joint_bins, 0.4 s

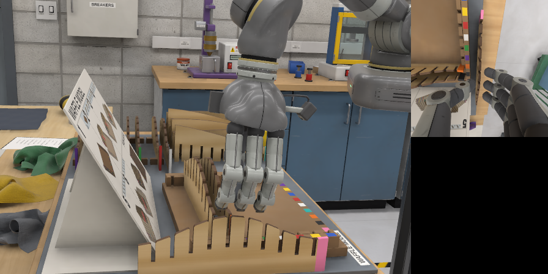R joints -44 61 43 67 -64 71 -44, 361 664 150, 6 11 -99, -39 92 8, 16, tips 0 -20 176, 30 18 178, 0 18 178, -30 19 178. Torso joints 863. Base. Camera 275 1353 428, 19 -94 -27, -98 -21 5

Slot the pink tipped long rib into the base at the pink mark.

126 133 126 125 127 124 131 26 128 128 128 128 128 128 128 128 128 128 128 128 128 128 128 128
